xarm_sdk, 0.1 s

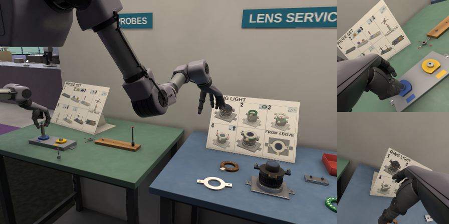R 584 -428 1120, 7 3 -100, 91 -41 5, 96, tips 15 -12 123, 26 105 124, 5 106 125, -16 106 122, -40 102 103. L 388 411 980, -1 -1 -100, -100 10 1, 26, tips 15 -27 125, 22 -68 126, 5 -67 126, -11 -41 61, -27 -38 56. Base. Camera -449 -623 1399, 90 34 -28, 36 -93 2
right.set_servo_cartesian([584.3, -427.7, 1119.9, 177.1, -3.1, 65.7])
right.set_gripper_position(850)
right.move_thumb(15.0, -12.0, 123.1)
right.move_index(25.9, 105.4, 124.4)
right.move_middle(5.0, 106.3, 125.3)
right.move_ring(-16.1, 106.2, 121.7)
right.move_little(-39.7, 102.0, 103.2)
left.set_servo_cartesian([388.2, 410.5, 980.3, 179.4, -0.6, -95.7])
left.set_gripper_position(232)
left.move_thumb(15.2, -26.7, 124.7)
left.move_index(22.4, -68.4, 125.7)
left.move_middle(5.0, -67.4, 125.5)
left.move_ring(-11.5, -40.7, 61.1)
left.move_little(-27.1, -37.8, 55.8)
base.move(0.0, 0.0, 0.0)

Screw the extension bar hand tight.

right.set_servo_cartesian([584.5, -427.7, 1120.0, 177.1, -3.0, 65.7])
left.set_servo_cartesian([389.9, 409.7, 979.9, 179.7, 0.1, -66.6])
left.set_gripper_position(230)
left.move_thumb(15.3, -26.3, 124.7)
left.move_index(22.4, -66.6, 125.3)
left.move_middle(5.0, -66.8, 125.7)
left.move_ring(-11.5, -40.0, 65.0)
left.move_little(-27.3, -37.5, 58.6)
base.move(0.0, -0.2, 0.0)
